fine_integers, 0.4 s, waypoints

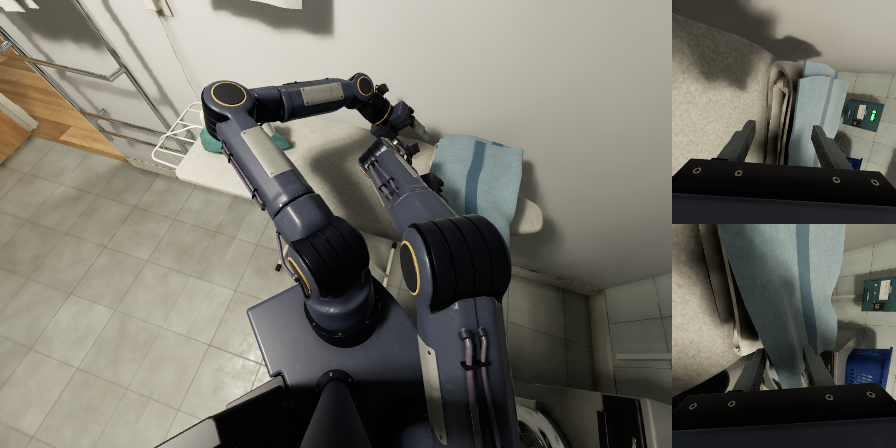R 372 232 993, 56 -48 -67, 48 -47 74, 46. L 454 450 988, 62 -49 -61, 43 -44 79, 70. Camera 0 59 1584, 20 39 -90, 89 -46 0
37201,23245,99266,21614,9289,4550,4640,45377,44951,98840,20906,9132,5263,7038

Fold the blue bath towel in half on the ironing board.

37217,23285,99268,21578,9278,4553,798,45360,44945,98852,20908,9131,5266,7038
